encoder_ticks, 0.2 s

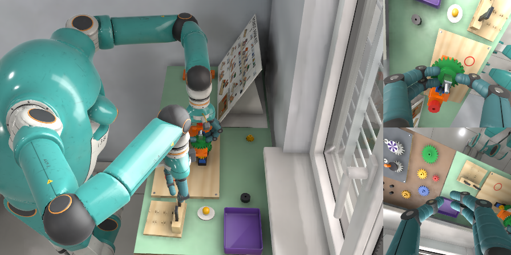R joints 83 85 -49 124 101 -96 -53, 397 -271 262, 0 0 -100, -40 92 0, 11, tips 0 -15 145, 12 13 146, -12 14 147. L joints 99 40 -71 104 -94 90 -81, 440 23 175, 1 0 -100, -97 -25 -1, 24, tips 0 22 129, 12 -19 130, -12 -19 131. Torso joints 439. Base. Camera 494 -1020 1114, -6 76 -65, 100 6 -3
2996,3017,1492,3456,3200,958,1441,11,0,-15,145,12,13,146,-12,14,147,3171,2507,1238,3229,981,3076,1125,24,0,22,129,12,-19,130,-12,-19,131,439,0,0,2048

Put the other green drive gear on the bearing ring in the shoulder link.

2995,3017,1492,3456,3200,958,1441,12,0,-15,145,12,14,146,-12,14,147,3171,2507,1238,3229,981,3076,1125,10,0,21,129,12,-18,130,-12,-18,131,439,0,0,2048
